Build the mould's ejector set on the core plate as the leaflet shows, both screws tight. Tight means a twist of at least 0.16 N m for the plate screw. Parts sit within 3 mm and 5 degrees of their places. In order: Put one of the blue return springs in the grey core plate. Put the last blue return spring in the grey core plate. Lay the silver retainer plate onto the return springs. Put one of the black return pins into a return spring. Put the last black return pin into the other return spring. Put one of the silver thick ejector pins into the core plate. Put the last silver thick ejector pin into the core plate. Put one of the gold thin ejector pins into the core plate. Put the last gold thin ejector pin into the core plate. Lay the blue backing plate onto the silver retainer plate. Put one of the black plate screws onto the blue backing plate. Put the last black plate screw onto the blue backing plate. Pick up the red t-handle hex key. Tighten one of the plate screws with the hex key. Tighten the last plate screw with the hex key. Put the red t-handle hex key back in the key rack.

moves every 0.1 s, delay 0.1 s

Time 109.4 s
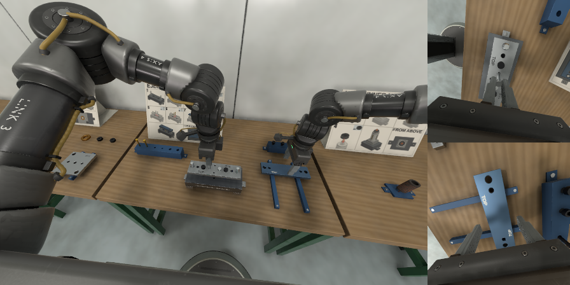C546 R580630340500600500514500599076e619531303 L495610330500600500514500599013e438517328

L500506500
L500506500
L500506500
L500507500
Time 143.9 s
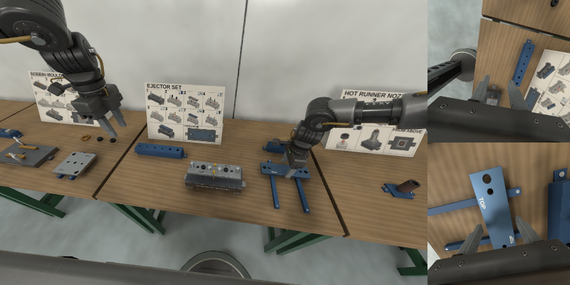C546 R580637340500600500514500599071e619536304 L422577337500600500515500599040e379498294

R500512500
R500508500
R500504500
hold
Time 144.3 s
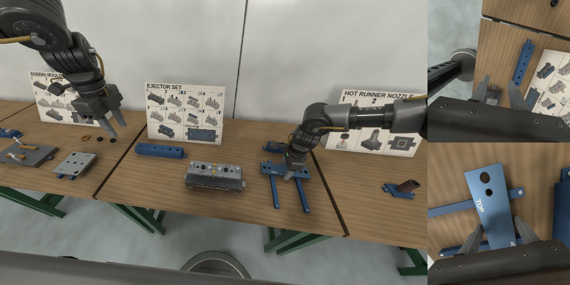C546 R580641340500600500514500599068e618539305 L422577337500600500515500599040e379498294

hold
R500500500500500500460
R500500500500500500460
R500500500500500500460
hold
R500500500500500500490
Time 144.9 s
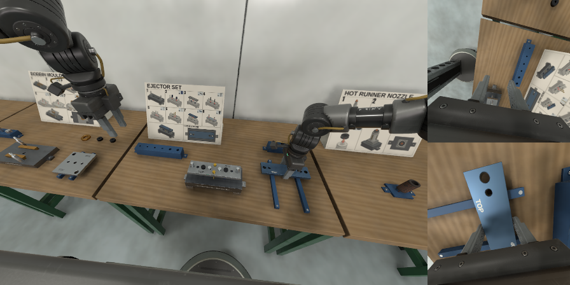C546 R580641340500600500514500599060e618539305 L422577337500600500515500599040e379498294

R500500500500500500490
R500500500500500500490
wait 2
R500498500
R499495500
R500490500
R500484500
R500477499
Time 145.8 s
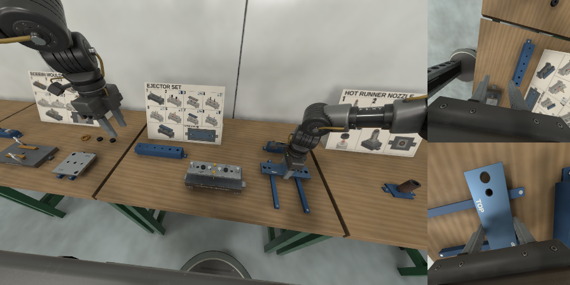C546 R579641339500600499514501599058e618539305 L422577337500600499515500599040e379498293

R499473499
R499465499
R499461500
R499457500
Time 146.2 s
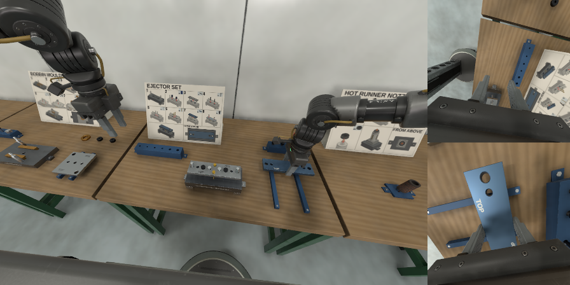C546 R580632339500600499514501599058e619533303 L422577337500600500515500599040e379498293

R496457499e498473492
R490457499
R481459499
R472466497
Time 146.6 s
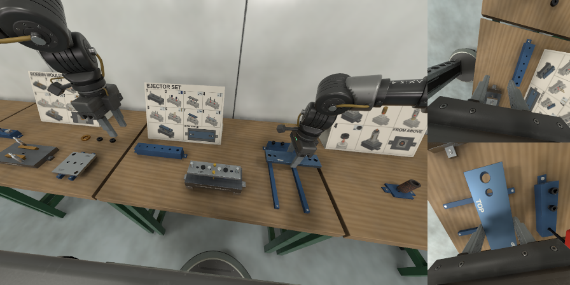C546 R579619339500600499514501599058e619524300 L422577337500600499515500599040e379498293

R465474496e479482507 L499500499
R460484494
R458490493
R458495492e472495513
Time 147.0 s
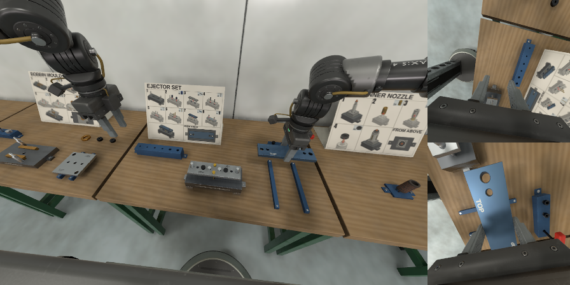C546 R566608338500600500514500599058e611518303 L422577337500600500515500599040e379498293

R457495493
R458496493
R457496493
R458496493e467497511
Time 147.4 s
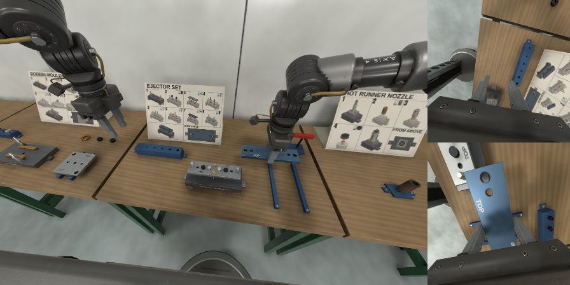C546 R550607336500600500514500599058e600516308 L422577337500600500515500599040e379498293

R457496493
R458495493
R458495494
R458495494e463497507
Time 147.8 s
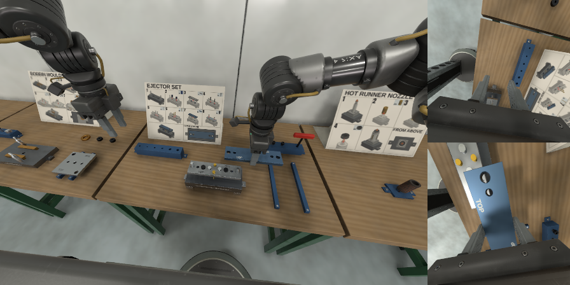C546 R533607333500600499514500599058e587516313 L422577337500600500515500599040e379498293

R458497493
R457497493
R458498493
R461497494
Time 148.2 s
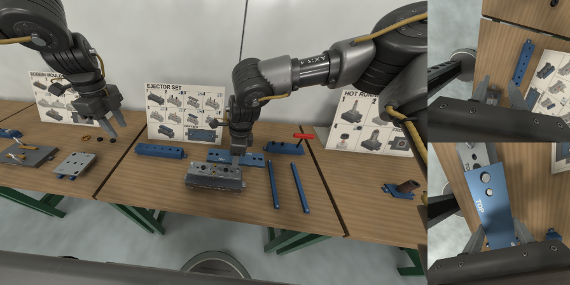C546 R517607331500600499514500599058e572517316 L422577337500600500515500599040e379498293

R466497494
R473501495
R480506497
R488510498e487507502
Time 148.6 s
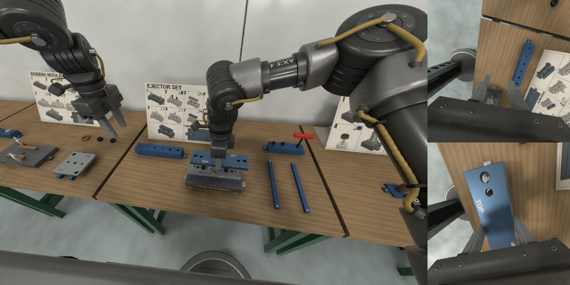C546 R503608329500600499514500599058e560518316 L422577337500600500515500599040e379498294

R495510499
R499507499
R500503499
hold
